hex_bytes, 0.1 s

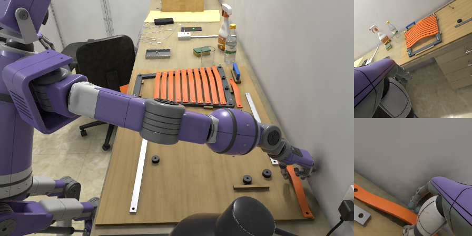R 346 668 567, 13 99 0, 99 -13 1, 32, tips 15 24 125, 23 70 125, 6 70 125, -10 40 66. L -629 494 1130, 0 100 0, -95 0 -30, 96, tips 15 12 123, 21 -106 124, 4 -106 125, -13 -107 122. Base. Camera 1479, -2 61 79, 100 3 0

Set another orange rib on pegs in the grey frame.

800800800800800800B5D7FF8288008007D98008007DA800800800800800800800800800800000800800800800800800800800800800800800800800800
